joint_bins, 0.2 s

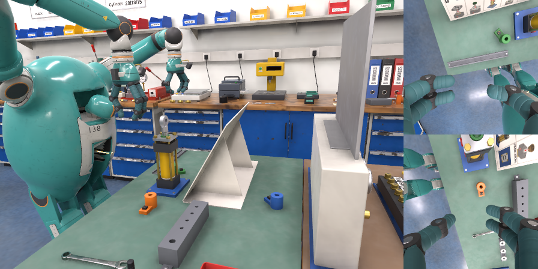R joints 145 62 -121 117 130 -66 69, 363 -139 302, 0 1 -100, 99 -15 0, 44, tips 0 -31 145, 12 30 147, -12 30 147. L joints 122 92 -94 126 -63 88 -49, 330 278 306, 0 0 -100, -25 -97 0, 41, tips 0 30 129, 12 -28 130, -12 -28 130. Torso joints 484. Base. Camera 850 -850 457, -33 91 -26, 94 33 -4

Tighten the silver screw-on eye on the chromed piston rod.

127 162 130 144 114 112 124 90 128 128 128 128 128 128 128 128 128 129 129 129 128 128 129 128 83 128 128 128 128 128 128 128 128 128 127 128 128 128
